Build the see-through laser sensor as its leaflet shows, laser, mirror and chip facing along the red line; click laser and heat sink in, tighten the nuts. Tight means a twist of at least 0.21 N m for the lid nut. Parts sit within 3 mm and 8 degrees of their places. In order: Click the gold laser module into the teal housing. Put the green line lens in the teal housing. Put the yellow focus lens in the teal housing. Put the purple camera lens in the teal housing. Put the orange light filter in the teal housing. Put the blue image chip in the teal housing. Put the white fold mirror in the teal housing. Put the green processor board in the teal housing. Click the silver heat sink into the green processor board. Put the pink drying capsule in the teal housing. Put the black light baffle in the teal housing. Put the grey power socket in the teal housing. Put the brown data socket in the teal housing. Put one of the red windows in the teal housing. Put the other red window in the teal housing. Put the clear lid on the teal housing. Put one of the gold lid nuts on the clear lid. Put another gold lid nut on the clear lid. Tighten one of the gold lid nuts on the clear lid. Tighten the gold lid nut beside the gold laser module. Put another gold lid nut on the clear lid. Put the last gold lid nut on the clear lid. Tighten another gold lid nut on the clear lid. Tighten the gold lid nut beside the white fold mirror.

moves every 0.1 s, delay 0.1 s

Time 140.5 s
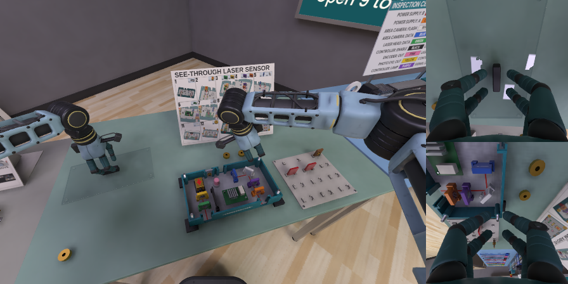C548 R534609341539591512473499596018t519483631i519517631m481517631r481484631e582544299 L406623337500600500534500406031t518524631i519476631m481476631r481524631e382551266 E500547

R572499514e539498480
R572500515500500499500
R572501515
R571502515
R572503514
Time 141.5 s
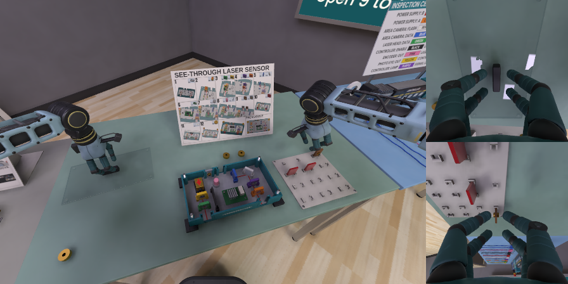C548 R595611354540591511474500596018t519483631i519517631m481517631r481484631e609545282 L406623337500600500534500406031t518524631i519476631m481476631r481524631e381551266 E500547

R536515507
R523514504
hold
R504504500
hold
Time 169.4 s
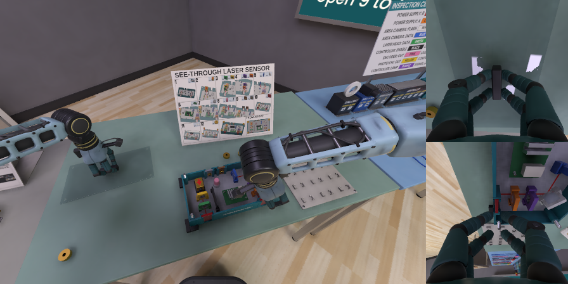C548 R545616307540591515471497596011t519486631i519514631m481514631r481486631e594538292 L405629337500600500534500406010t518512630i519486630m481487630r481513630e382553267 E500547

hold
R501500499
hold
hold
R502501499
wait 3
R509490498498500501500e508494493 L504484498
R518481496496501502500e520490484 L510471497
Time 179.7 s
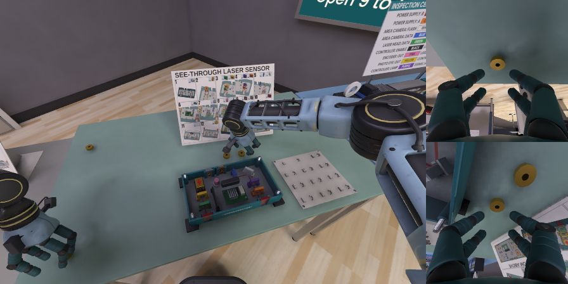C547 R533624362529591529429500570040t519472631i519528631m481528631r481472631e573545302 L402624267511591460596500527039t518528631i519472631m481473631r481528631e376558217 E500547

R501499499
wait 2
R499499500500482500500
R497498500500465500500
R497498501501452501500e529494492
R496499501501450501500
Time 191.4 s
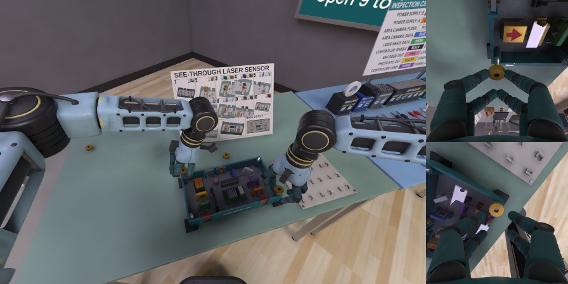C548 R549612308494600493571500430036t519474631i519526631m481526631r481474631e616539272 L473612324461592489527500404021t518518630i519481631m481495626r481506626e426543300 E500547

R499506499 L499501499
R499512499 L499503498500500501500
R499515500 L499506498
R499513500501501500500 L500507499
R499508499 L500505499
R499504499
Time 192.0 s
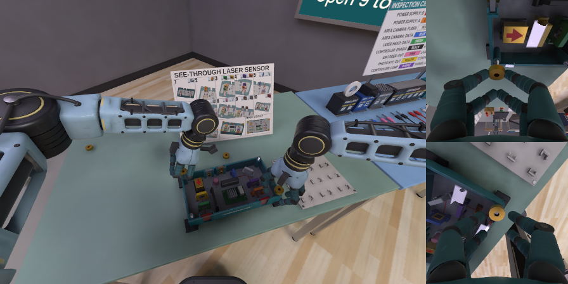C548 R549616308494600493571500430036t519474631i519526631m481526631r481474631e615540273 L472614324460591489527500404021t518518630i519481631m481495626r481506626e426544300 E500547

hold
hold
L499500499
hold
L499501499
L499503499
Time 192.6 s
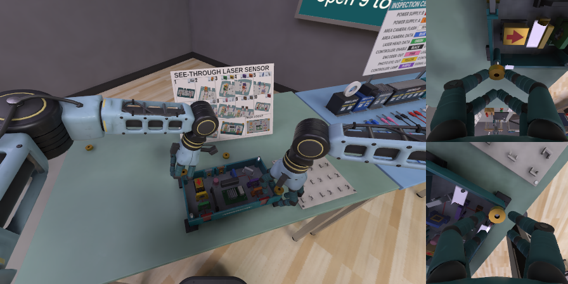C548 R549617308494600494571500429036t519474631i519526631m481526631r481474631e615541273 L473614324460591489527500404021t518518630i519481631m481495626r481506626e426545301 E500547

L499504499
L499504499
hold
L500501499
Lt500493498i500513496m500505498r500495498
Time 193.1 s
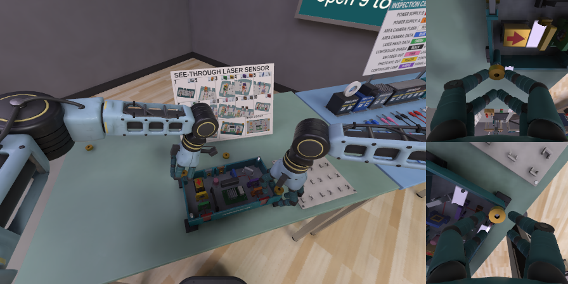C548 R549617308494600494571500429036t519474631i519526631m481526631r481474631e615541273 L473616324460591489527500404021t518518630i519481631m481495626r481506626e426545301 E500547

L499499499t500499500i500499500m500499500r500499500
Lt500502500i500498500m500498500r500502500
L499499499t500504500i500496500m500496500r500504500
L499493499t500504500i500496500m500496500r500505500
L499482499t500503500
L500478498502490497500t500503500m500489503r500511503
L501483495504471491500m500487503r500512503e484493495
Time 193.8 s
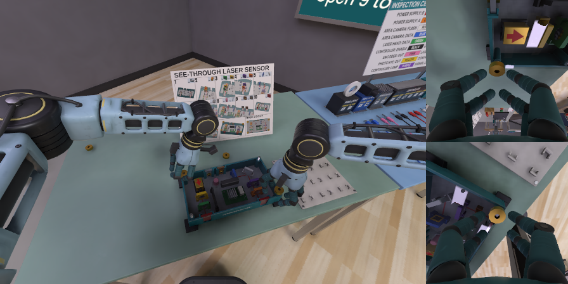C548 R549617308494600494571500429036t519474631i519526631m481526631r481474631e615541273 L472613324461591489527501404032t518523631i519475631m481489627r481512627e426545300 E500547

L502493494507453487500t500502500i500499500m500488503r500511503
L502499493510442484500m500492502r500507502
L502502493513439486500r500505501
L501503492515439488500m500497501r500503501
L502503492513450491500e471500486
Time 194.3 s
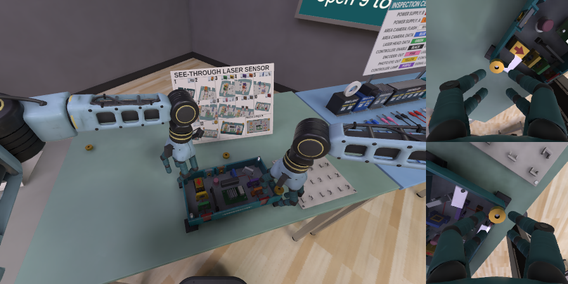C548 R549617308494600494571500429036t519474631i519526631m481526631r481474631e615541273 L474611322487598484582501442035t518526631i519474631m481475631r481525630e415544297 E500547

L502502494509468495500e483497491
hold
hold
hold
hold
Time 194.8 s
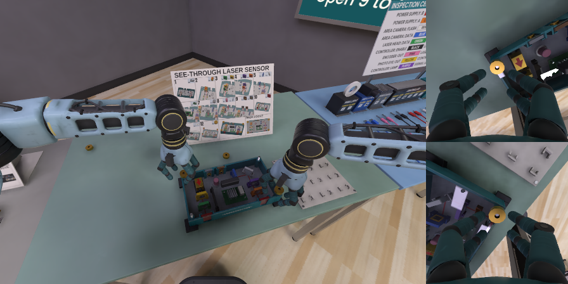C547 R549617308494600494571500429036t519474631i519526631m481526631r481474631e615541273 L475612321498600492597500475035t518526631i519474631m481474631r481526631e408543293 E500547

L499506499
L499511499
L499514499
Rt500505500i500495500m500495500r500505500 L500513500t500496500i500505500m500505500r500496500
R499500499 L500509499
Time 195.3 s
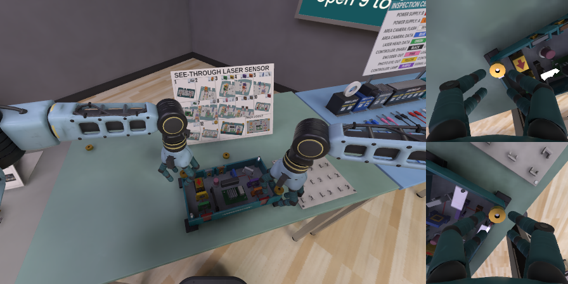C548 R549617308494600494571500429035t519474631i519526631m481526631r481474631e615541273 L475615321497600492597500475035t518526631i519474631m481474631r481526631e408544294 E500547

R499501498t500505500i500495500m500495500 L500506499t500496500m500505500r500496500
Rt500504500i500496500m500495500r500504500 Lt500496500i500504500m500504500r500496500
Rt500504499i500494499m500494499r500505499 Lt500498500i500503499m500503499
Rt500508497i500486496m500487496r500513496 Lt500494498i500511497m500510497r500490497
R499500500499504500500t500513494i500479491m500481492r500519492 L499499499500504500500t500489496i500519493m500518493r500483493
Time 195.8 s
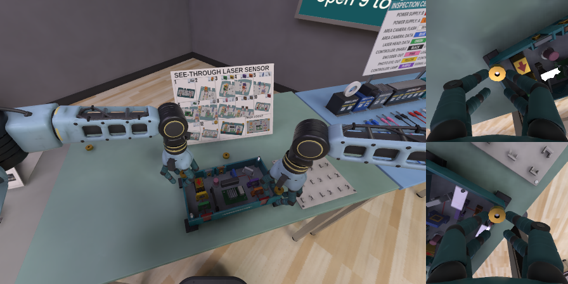C547 R548617308494600494571500429023t519480631i519520631m481518631r481482630e615541274 L475617321497600492597500475024t518521631i519480631m481481631r481520631e409546294 E500547

R498499502499524500500t500514494i500478490m500483492r500517492 L496499501500524500500t500486495i500522491m500520492r500481492
R496499505500548499500t500515495i500476490m500488494r500512495e498497502 L493499503500548500500m500513494
R496499508500566499500m500492496e500496500 L492499505500566500500t500485495i500522491m500509497r500491497
R497499510500574499500m500492497e498496501 L492499507500574500500e500498501
R500499510500577500500i500477491e499497500 L494499508500577500500e501498500
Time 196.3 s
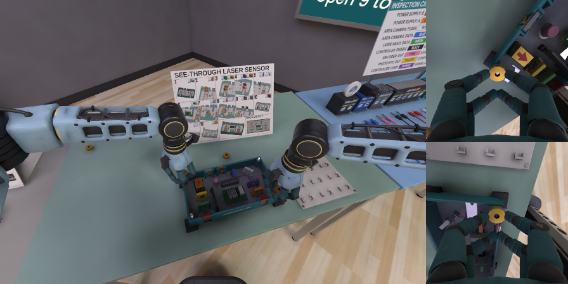C548 R547617310492600497526499404021t519481630i519518631m481506626r481494626e615540274 L473617322494600494572500430021t518519630i519482630m481495626r481507626e409546294 E500547

R502499510500577500500e499498500 L496499509500577500500e501498501
R504499509500578500500e499498500 L498500510500577500500e500499501
R506499508500578500500e499498501 L501500510500577500500e501500500
R508500506500578500500e499498501 L503499509500578500500e501500500
R510500504500577499500e500499501 L505499508500578500500
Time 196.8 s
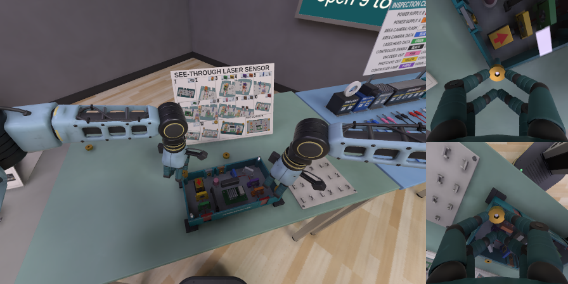C548 R549617314494600506426499433021t519481631i519518631m481506627r481494626e615539273 L472617327492600503471500404021t518519630i519482631m481495627r481507627e409545294 E500547

R511499501500577499500e498498502 L507499507500578500500
R511499499500577499500e499500502 L509500505500577500500
R510499496500578500500e498499502 L510500503500577500500
R510499494500578500500e498499502 L510499500500577500500
R508499491500578500500e498499502 L510499498500578500500
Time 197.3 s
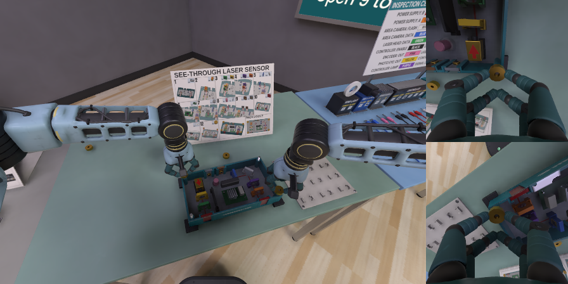C548 R553617315503600508406500535021t518481631i519518631m481506627r481494626e614539273 L476617330498600508402500482021t518519630i519481631m481495627r481507627e408545294 E500547

R507500490500577499500e499499502 L510499495500578500500
R504499488500577499500e498500503 L509500493500577500500
R502499487500577499500e499499502 L508500491500577499500
R499499487500578500500e497500503 L506499490500577499500
R497500487500578500500e500501501 L503499488500577499500
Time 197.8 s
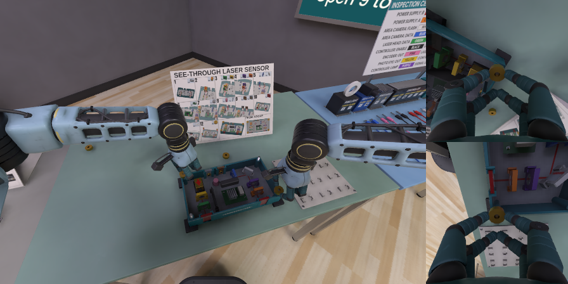C548 R556617312509600501488500599021t518481631i519519631m481506627r481494626e614539274 L480617328507600505439500580021t518519630i519481631m481495627r481507627e408546294 E500547

R495500488500577500500e500501501 L501499488500578500500
R493499489500577500500e498500502 L499500487500578500500
R490499491500577500500 L496500488500578500500
R489499493500574500500t500511496i500482493m500494497r500506497 L494499489500573499500t500489497i500518494m500506497r500494497
R491499496499553500500t500504499i500494498m500498499r500502499 L495499492500553499500t500496499i500506498m500502499r500498499
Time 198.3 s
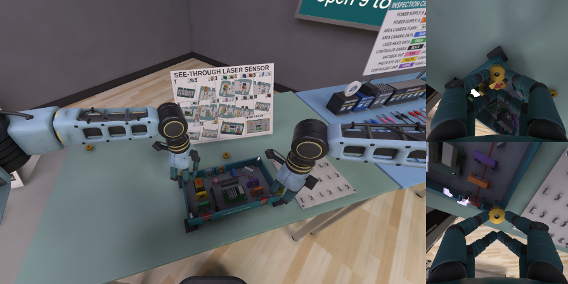C547 R554617307505600493583499556021t518481631i519519631m481506627r481494626e614538274 L480617324507600496544500590021t518519630i519481631m481495627r481507627e408548294 E500547

R495498498500526500500t500499500i500501500m500501500r500499500 L496499496500525499500t500501500i500499500m500499500r500501500
R501499500500487500500t500497500i500503500m500503500r500497500 L500499501500487500500t500503500i500497500m500497500r500503500e500498500
R505499502500455500500t500495500i500504500m500505500r500495500 L503500505500455500500t500505500i500495500m500495501r500505501
R508500504500434500500t500494500i500504499m500512502r500489502e499498501 L504500508500435500500t500505500i500495500m500487502r500511502e502495501
R508500506500426500500t500497500m500513503r500487503e499498501 L503500509500426500500t500503500i500497500m500486503r500512503e501496500
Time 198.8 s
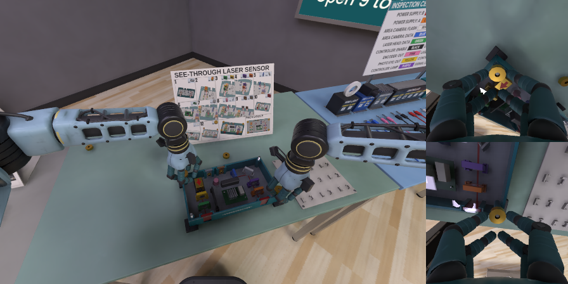C548 R554617307505600493586500551030t518477631i519523632m481510627r481490627e614539274 L480617323508600495548500588030t519524631i519477631m481491628r481511628e408549294 E500547

R506500508500424500500m500511503r500489503e499497501 L500499510500424500500t500500501m500488503r500511503e501495500
R504499510500423500500i500500501m500507502r500493502e499499501 L498499510500423500500t500499500r500507502e501496500
R501499510500423500500i500500501m500504502r500496502e499499501 L495499510501423500500m500496501r500504501e501496500
R499499511500423500500i500499500m500503501r500497501 L494499508500423500500e502498501
R497500510500423500500r500498501 L491499507500423500500m500498500e503496501
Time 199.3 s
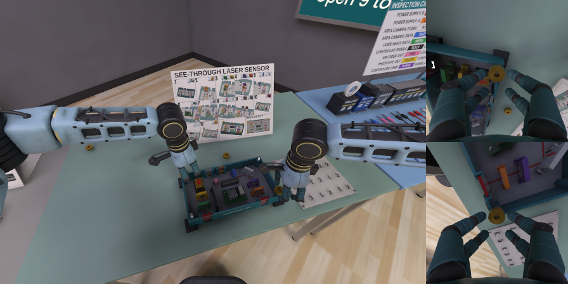C548 R556617311508600500495500600034t518475631i519525632m481523631r481477630e614539274 L480617328508600505445500584033t519525631i519475631m481477631r481523631e408547294 E500547

R495500509501423500500 L490499505500423500500r500501500
R493500507501424500500e501502499 L489500503500423500500
R491499505501424500500e501499499 L489499500500423500500
R489499503500423500500e499498501 L489500497500423500500
R488499502500423500500e498500502 L489500496500423500500
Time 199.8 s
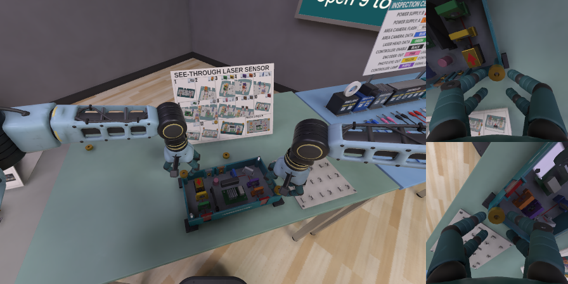C548 R554617315503600508409499542033t518475631i519524631m481524631r481476631e614539274 L476617330499600508401500490033t519525631i519475631m481476631r481524631e408545294 E500547

R488499499500423500500e501501500 L490500494500424500500
R489499497500423500500e501502500 L491499492500424500500
R490499494501423500500e500502500 L493499489500424501500
R491499492501423500500e499502501 L495499488500423501500
R493500491500424500500e500501501 L498500488500423500500
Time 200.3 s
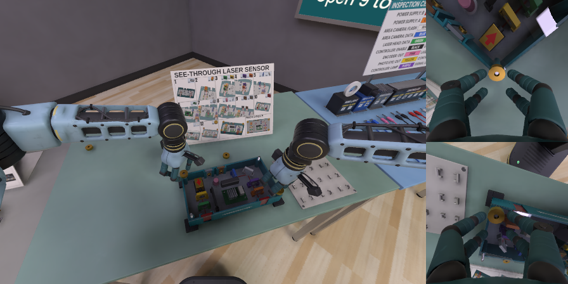C548 R549617315495600506421500439033t518475631i519524631m481524631r481476631e615539274 L472617327492600503463500407033t519525631i519475631m481476631r481524631e409545294 E500547

R495500489500424500500e500502501 L500500488500423500500
R497500488500424500500e501502500 L503500488500423500500
R499499488500423500500e500502501 L505499489500423500500
R501499488500423500500e500501501 L507499490500423500500
R503499489500427501500e498502502 L508499492500427500500
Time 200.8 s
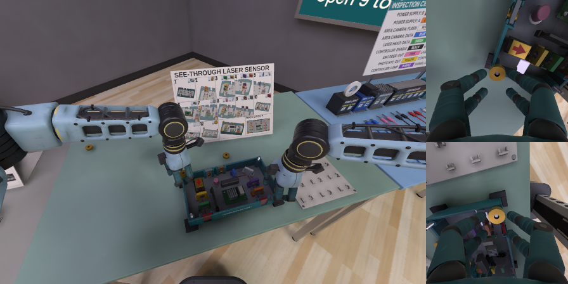C548 R547617310492600498517500401033t518475631i519524631m481524631r481476631e615540274 L473617323493600494565500424033t519525631i519475631m481476631r481524631e409545294 E500547

R503500492500447500500 L506500495500448500500
L503500497500471500500
R500500498500489500500
hold
R500499499
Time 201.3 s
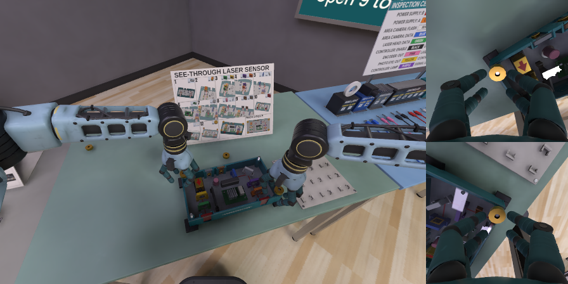C548 R548617308494600494568500427033t518475631i519524631m481524631r481476631e615540274 L475617321498600492596500472033t519525631i519475631m481476631r481524631e409545294 E500547

hold
hold
R500500498500496500500t500504500i500495500m500495500r500505500 L501500499500496500500t500496500i500505500m500505500r500496500
R501501498500493500500 L501501498500492500500
R501501498500493500500t500504500i500495500m500495500r500505500 L501501498500492500500t500496500i500505500m500505500r500496500
Rt501500500i500499500m500499500r500501500 Li500503499m500503499
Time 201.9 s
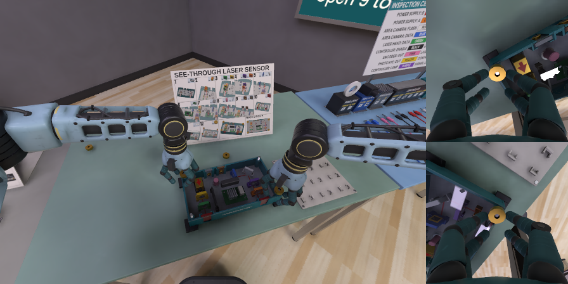C548 R549618308494600493572500430026t518478631i519521631m481521631r481479631e615540274 L475617321498600491597500477026t519521631i519479631m481479631r481521631e409545294 E500547

Rt500504499i500493498m500494498r500507498 L500500499t500493498i500511497m500510497r500489497
R499500499500503500500t500509497i500484494m500486494r500515494 L499500499500503500500t500488496i500519493m500518493r500482493
R497500502500524500500t500514495i500478491m500479491r500521491 L496500501500524500500t500486495i500522491m500519492r500480492
R495499505500548500500m500484493r500515493e499498501 L493500502500548500500t500485494i500523490m500515493r500485493
R495499508500566500500t500514495i500477491m500490496r500510496e498497501 L492500505500566500500i500523490m500509496r500491496
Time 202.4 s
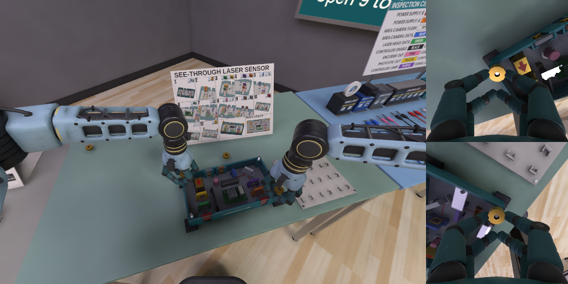C547 R548618308493600494564500423021t519481630i519518631m481506626r481494626e615541274 L475617321497600492594500467021t519519630i519481631m481494626r481506626e409546294 E500547

R497499510500574500500e499497500 L492500507500574500500t500485495
R499499510500577500500e499498500 L493500508500577500500
R501499510500578500500e498497501 L495500510500578500500
R504500510500578500500 L498500510500578500500
R506500509500577499500 L500500510500577500500e500499500
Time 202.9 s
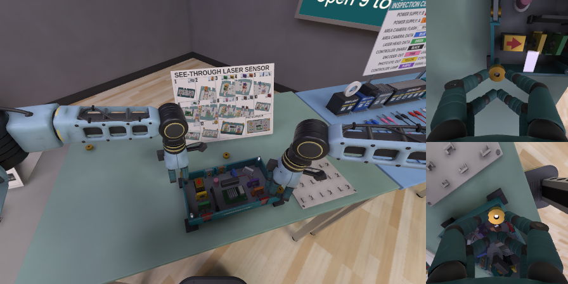C548 R548618313491600502465499406021t518481630i519518631m481506626r481494626e615540274 L472618325491600498519500402021t519519630i519481631m481494626r481506626e409546294 E500547

R508499507500577499500 L503500509500577500500e500499500
R510499505500577499500 L505500509500577500500e500499500
R511499502501578500500 L507500507500578500500
R511499500501578500500 L509500505500578500500
R511499497500577500500 L510500503500578500500e500500500
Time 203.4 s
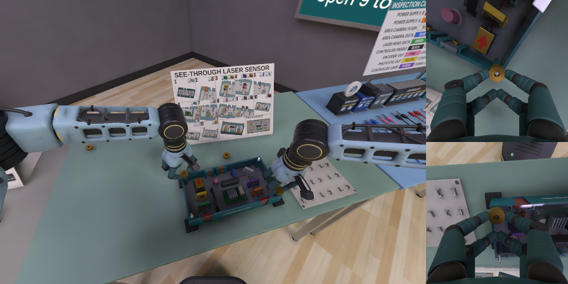C548 R551618316499600508401500488021t518481630i519518631m481506626r481494626e615539273 L474618329495600507421500438021t519518630i519481631m481494626r481506626e409546294 E500547

R511499495500577500500e498499502 L511500501501577500500
R509500492500577500500e498498502 L511500498501577500500
R508499490500578499500e497497503 L511500495500577500500
R506499489500578500500e498499502 L510500493500577500500
R504499488500577500500e498500502 L508500491500578500500
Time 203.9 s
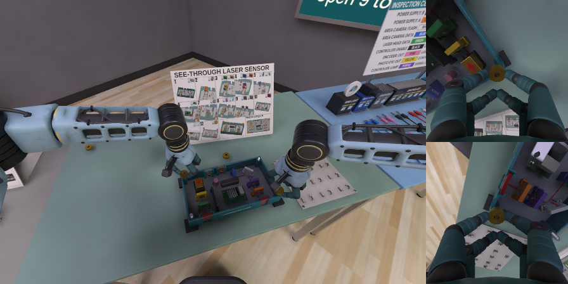C548 R555618314506600506436499576021t518481630i519518631m481506626r481494626e615539273 L478618330503600508405500532021t518519630i519481631m481494626r481506626e408546294 E500547

R501500487500577500500e499501502 L506500489500578499500
R498499487499577500500e499501502 L504500488500578500500
R496499488499578500500e499501502 L502500487500577500500
R493499489500577500500e499501502 L499500487500577500500
R491499490500577499500e499501502 L496500488500577500500
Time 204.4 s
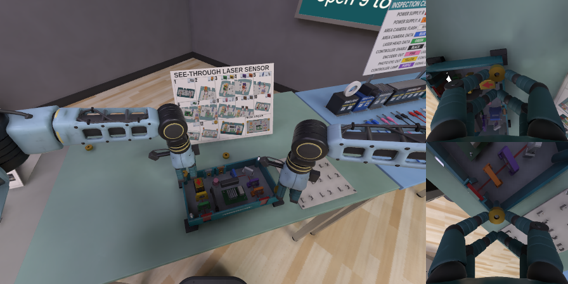C548 R556618309508600497539500592021t518481630i519518631m481506626r481494626e614539274 L481618326508600501486500599021t518519630i519481631m481494626r481506626e408547294 E500547

R490499492500573500500t500510497i499482493m500493497r500506497e499501501 L495500489500573500500t500489496i500518493m500506497r500493497
R492499495500553500500t500503499i500494498m500498499r500502499 L495499492500553500500t500496499i500506498m500502499r500498499
R496498497500526500500t500499500i500501500m500501500r500499500 L497499496500525499500t500501500i500499500m500499500r500501500
R501498500500487500500t500497500i500503500m500503500r500497500 L500498501500487499500t500503500i500497500m500497500r500503500
R505498502500455500500t500496500i500504500m500504500r500496500 L502498505500455500500t500505500i500495500m500495500r500505500
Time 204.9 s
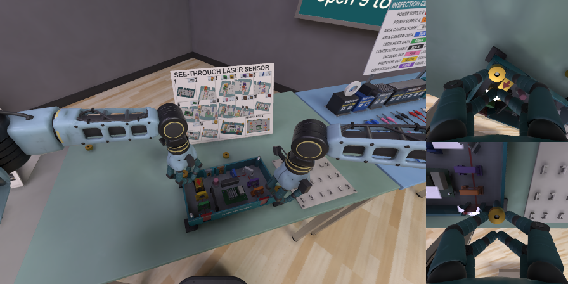C548 R553618307503600492596500529024t518479630i519520631m481507627r481493627e614539274 L480617322507600495566500575024t519520631i519480631m481493627r481507627e408548294 E500547

R507499505500434500500e499499501 L503499508500435500500e500497501
R508499507500426500500t500500499e499498501 L502499510500426500500t500502500i500498500m500493501r500507501e501496500
R506500508500424500500t500501500i500501500m500507502r500492502e499497501 L500499510500424500500m500490503r500509503e501495500
R504500509500424500500t500500501i500501500m500510503r500489503e499499501 L498499510500423500500m500490503r500510503e501496500
R501499510500423500500t500499501m500511503r500489503e499499501 L495500509500423500500m500492503r500508503e501497500
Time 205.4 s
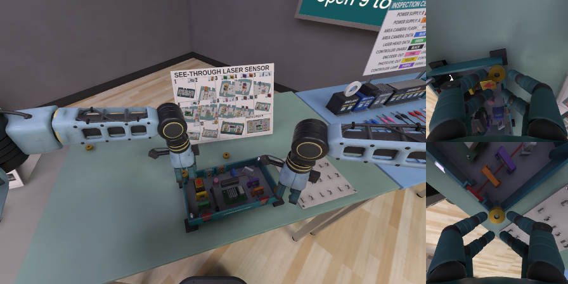C548 R556618310508600497535500594030t518477630i519524631m481513628r481487628e614539274 L481617326508600502481500598032t519524631i519476631m481484628r481516628e408547294 E500547

R499499510500423500500m500508503r500492503e499500501 L493500508500423500500m500494502r500506502e502497501
R496499510500423500500m500505502r500495502e499500501 L491500506500423500500e501497501
R494499509501423500500t500499500m500503501r500497501e501500500 L490499504501423500500e503497500
R492499507501423500500 L489499502501423500500e502499501
R491499506501423500500 L489499500501424500500r500501500e502499501
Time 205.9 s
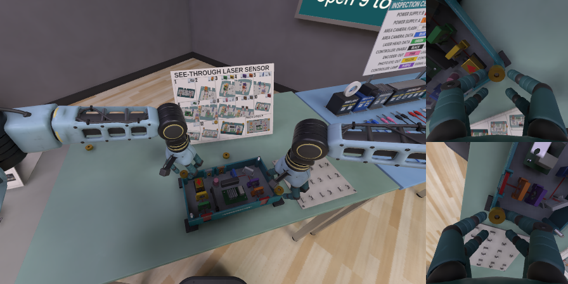C548 R555618314506600506433500574032t518476631i519524631m481523631r481477631e614539274 L478617330502600508404500528032t519524631i519476631m481476631r481523631e408546294 E500547

R490500503500424500500m500501500r500499500 L489500497500424500500e502498501
R489500501500424500500 L489500495500423500500e502499501
R488500498500423500500 L490500493500423500500e502500501
R488499496501423500500 L492499491500423500500e502500501
R490499494501423500500 L494499489500423500500e502500501
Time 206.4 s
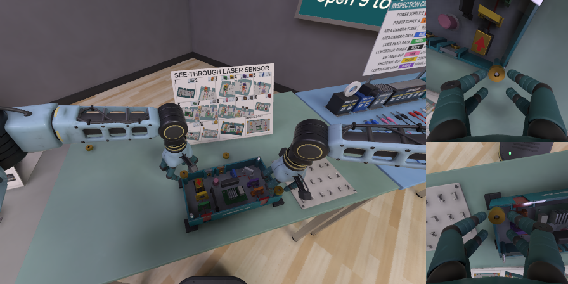C548 R551618315498600508401500486032t518476631i519524631m481524631r481476631e615539274 L473618329494600507423500436032t519524631i519476631m481476631r481524631e409545294 E500547

R491499492501423500500 L496499488500423500500e502500501
R493500490500423500500 L498500488500423500500e502500501
R495500489500423500500 L501500488500424500500
R497499488500424500500 L503500489500424500500
R500499488500424500500e501502500 L505499490500423500500
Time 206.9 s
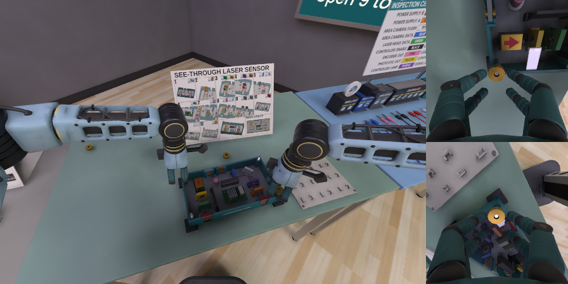C548 R548618312492600502478500402032t518476631i519524631m481524631r481476631e615540274 L472617324492600497532500405032t519524631i519476631m481476631r481524631e409545294 E500547

R502499488500423500500e498500502 L507499491500423500500
R504500489500427500500e498499502 L508499492500427500500
R503500492500447500500 L506500495500448500500
L504500497500471500500
R500499498500489500500
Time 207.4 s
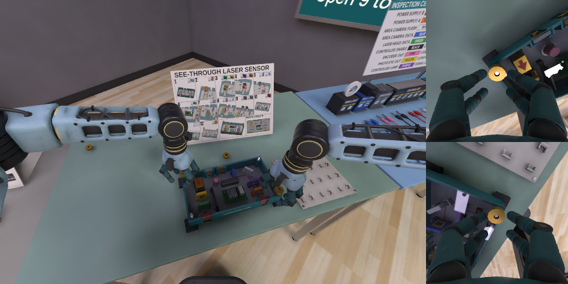C548 R549618308494600494567500426032t518476631i519524631m481524631r481476631e615540274 L475617321498600492596500471032t519524631i519476631m481476631r481524631e409546294 E500547

R500499499
hold
L499499499
R500500499500498500500t500504500i500495500m500495500r500505500 L499500499500498500500t500496500i500505500m500504500r500496500
R501501498500493500500 L500500499500493500500
R501501498500491500500t500504500i500495500m500495500r500505500 L501501499500491500500t500496500m500504500r500496500
